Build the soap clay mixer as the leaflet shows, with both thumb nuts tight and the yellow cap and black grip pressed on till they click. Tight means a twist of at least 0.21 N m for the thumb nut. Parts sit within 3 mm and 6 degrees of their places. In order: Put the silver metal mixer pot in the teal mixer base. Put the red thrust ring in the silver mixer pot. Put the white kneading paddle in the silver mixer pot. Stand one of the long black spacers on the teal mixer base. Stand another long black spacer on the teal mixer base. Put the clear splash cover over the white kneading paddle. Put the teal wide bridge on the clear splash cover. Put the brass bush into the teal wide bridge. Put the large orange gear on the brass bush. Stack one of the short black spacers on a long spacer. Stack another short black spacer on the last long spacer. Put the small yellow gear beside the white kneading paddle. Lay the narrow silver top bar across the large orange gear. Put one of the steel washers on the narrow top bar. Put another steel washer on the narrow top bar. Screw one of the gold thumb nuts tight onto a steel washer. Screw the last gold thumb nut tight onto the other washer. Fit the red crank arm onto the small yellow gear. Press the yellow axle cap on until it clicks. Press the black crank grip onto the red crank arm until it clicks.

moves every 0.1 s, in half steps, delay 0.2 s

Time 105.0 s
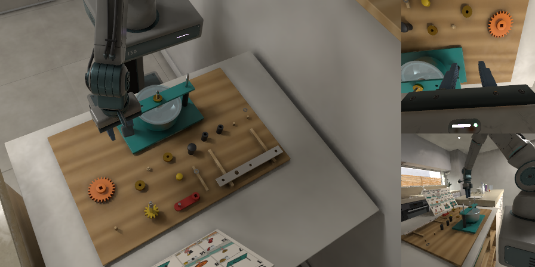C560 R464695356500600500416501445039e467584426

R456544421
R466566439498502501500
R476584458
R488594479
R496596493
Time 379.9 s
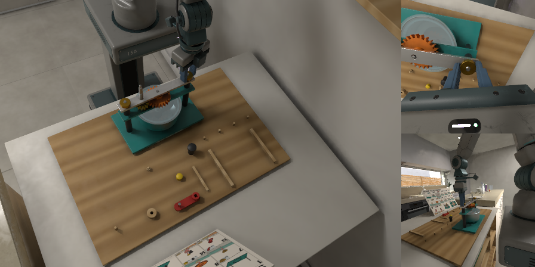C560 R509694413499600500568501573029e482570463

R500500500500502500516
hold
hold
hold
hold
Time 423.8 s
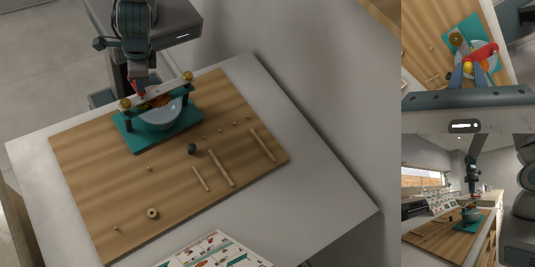C560 R476682391500600499486501599019e470569459

R500502500500500500525
hold
hold
hold
hold
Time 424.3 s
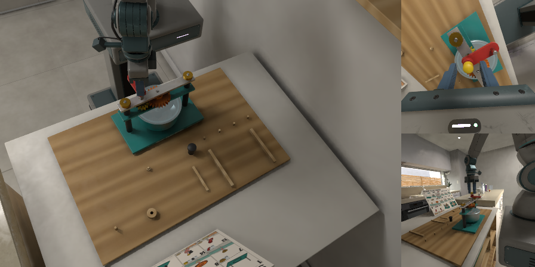C560 R476682391500600499486501599044e471569459

hold
R498490501
R500480500500500500505
R502462499
R511452495500500500496
R536464478
R565484461
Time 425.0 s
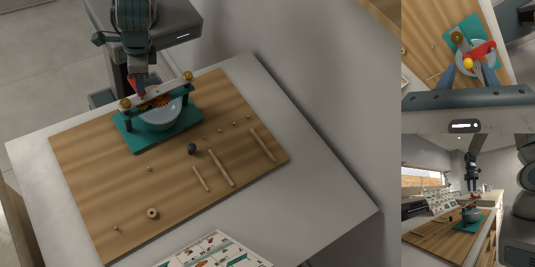C560 R476676390500600499486501599049e469568462

R585504450
R588516448
R583532451
R576550456
R567568464
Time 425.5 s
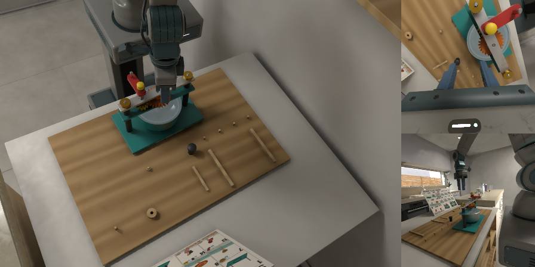C560 R495675379500600500486500599045e477571454

R559580472
R549588476
R543594481
R533596485
R524598489
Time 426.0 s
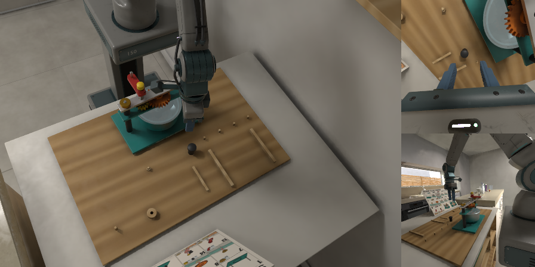C560 R512695371499600500486500599045e492582439

R514598493
R507596496
R502582499
R500564500
R498542501
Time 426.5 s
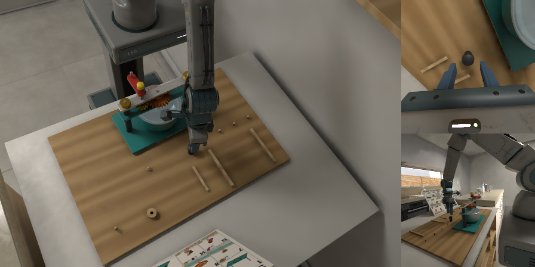C560 R516722369500600500486500599045e501596425

R498526501
hold
R500502500
hold
hold
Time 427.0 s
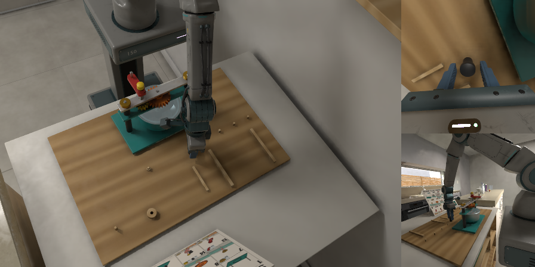C560 R516730369500600499486501599045e503602420

hold
R500500500500500500460
R500500500500500500460
R500500500500500500471
R500500500
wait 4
R500492500
R500482500
R500464500
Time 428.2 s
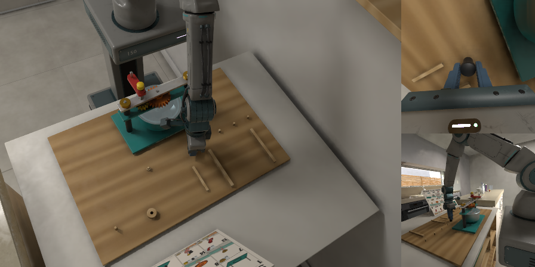C560 R516730369500600499486501599028e503602420

R500446500
R500428500
R500414500
R500404500
R500400500
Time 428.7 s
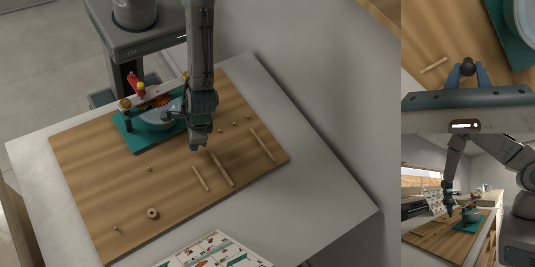C560 R516719369500600499486501599028e501595425

R497398502
R490398507
R480402513
R470406520
R458414531
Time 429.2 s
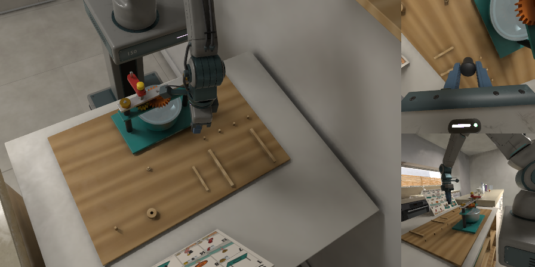C560 R515692369500600499486501599028e494583438

R449424539
R436440545
R427458552
R420478557
R417494559500498500500
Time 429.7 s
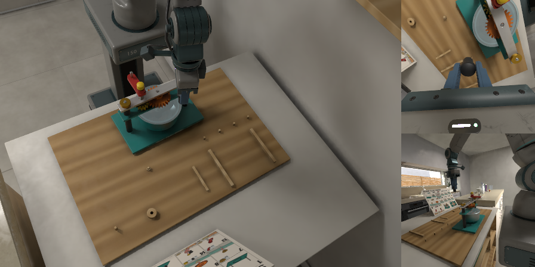C560 R503670378500600499486501599028e481572454

R418502558
R418506558499500498500
R419506555
R424508551
R444520538
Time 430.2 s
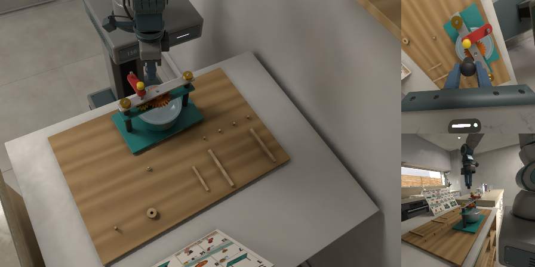C560 R481668394501600498486502599028e465567469

R466532525
R483532511
R495522503498500501500
R500512500
hold
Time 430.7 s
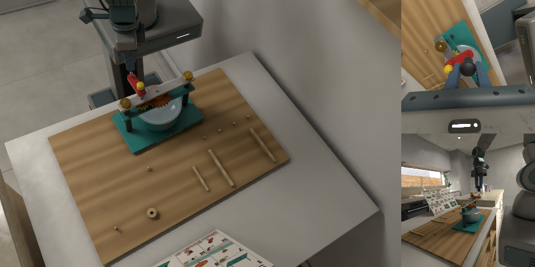C560 R468674403501600498486502599028e459566476

hold
hold
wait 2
R501502497
R501506497
R502508499
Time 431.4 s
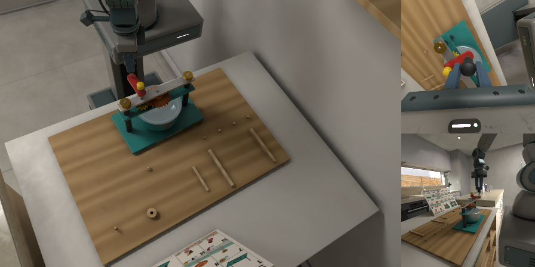C560 R468675403501600497486503599028e460566475

R501506502
R501506502
R500506500
R499508498
R499508498
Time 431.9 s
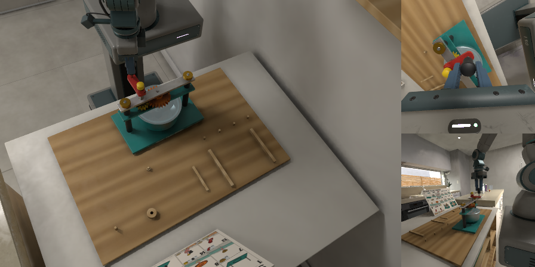C560 R468677403501600497486503599028e461566474

R500508500
R500506500
R500506500
R500506500
R500506500
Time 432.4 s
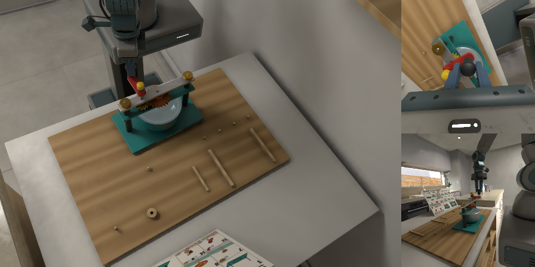C560 R468679403501600497486503599028e462566472

R500506500
R499508498
R499508498
R500508500
R501506502
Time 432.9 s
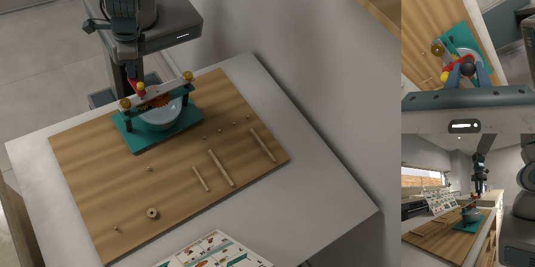C560 R468681402501600497486503599028e463566471

R500506500
R502508499
R502510499
hold
hold
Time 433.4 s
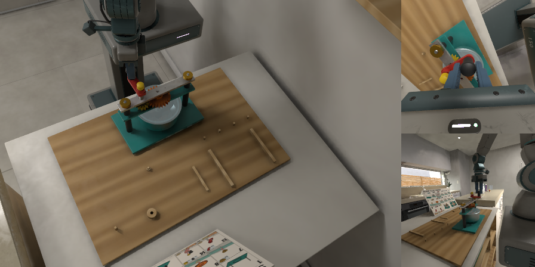C560 R468682403501600497486503599028e463567470

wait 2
R502504499
hold
R502500499
R502498499
R502498499
R502496499
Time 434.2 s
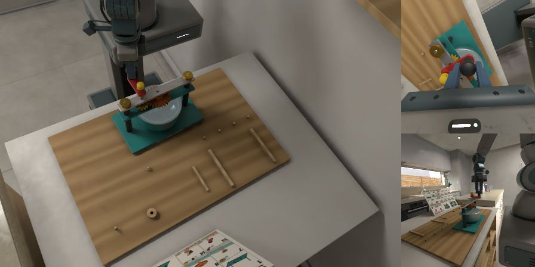C560 R468682403501600497486503599028e463567470

R502494499
R500494500
R500496500
hold
hold
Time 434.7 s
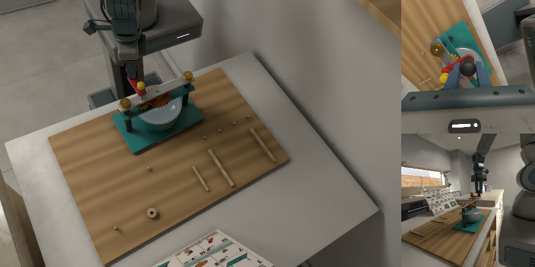C560 R469681402501600498486502599028e463567470

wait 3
R500502500
R500504500
hold
R499502498
hold
R500500500500500500522
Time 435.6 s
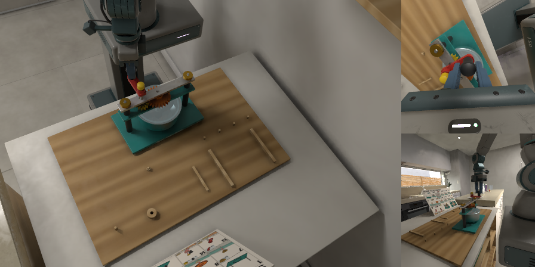C560 R469682403501600498486502599028e463567470

hold
hold
hold
hold
hold
R500492500
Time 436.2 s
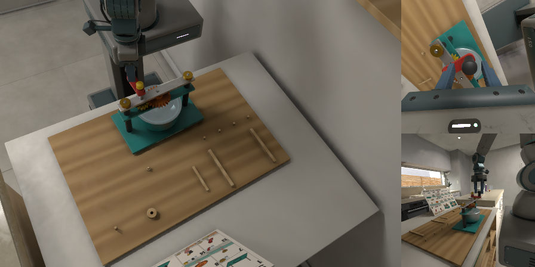C560 R468682402501600498486503599050e463567470

R499482498500500500505
R499468498
R500452500
R498434504
R493422512500500500509
R485420524503500501500
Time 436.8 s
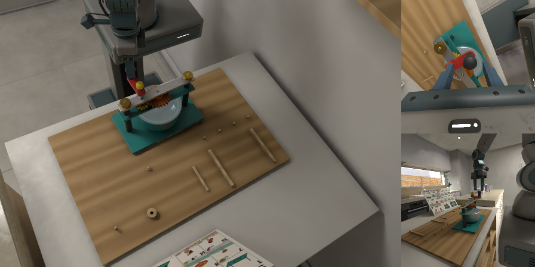C560 R468675402501600497486503599055e460566475

R476426533503500501504
R476440533503500501500
R481454530503500501500
R489472519
R492484510501500502500
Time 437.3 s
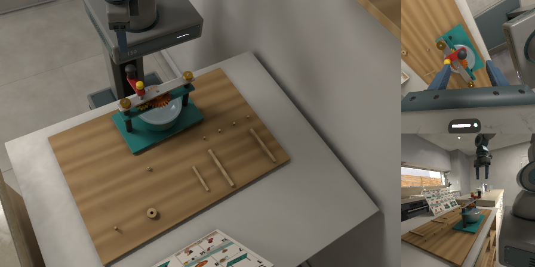C560 R464655409501600498486502599068e450567490

R496492505
R498496501501500502505
R500500500
R502502499500500500496
R500500500
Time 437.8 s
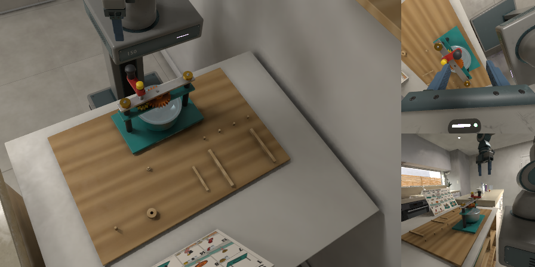C560 R462651412500600499486501599073e447568494

hold
hold
hold
hold
hold
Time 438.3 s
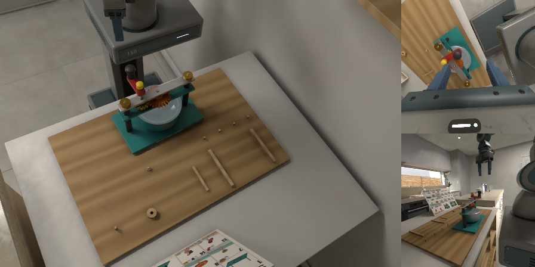C560 R462651412500600499486501599069e447568494

hold
hold
hold
hold
hold
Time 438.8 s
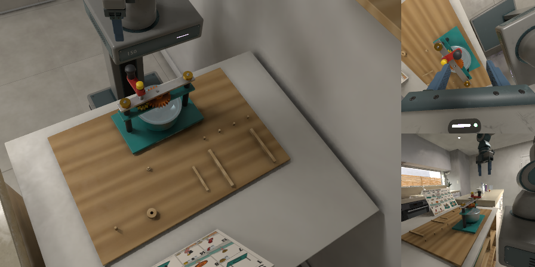C560 R462651412500600499486501599069e447568494

done
